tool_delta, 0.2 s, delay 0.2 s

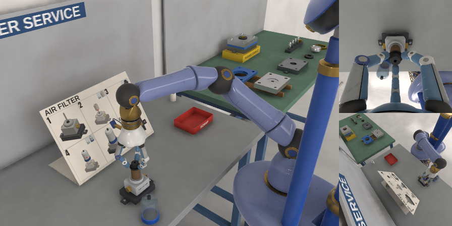R -126 684 810, 0 100 0, 94 0 33, 32, tips 0 -24 146, 20 12 146, -21 12 146. Base. Camera 1699, -1 52 85, 100 2 0

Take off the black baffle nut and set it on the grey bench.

R499500500500500605500t500501500i500500500m499500500 B500500500
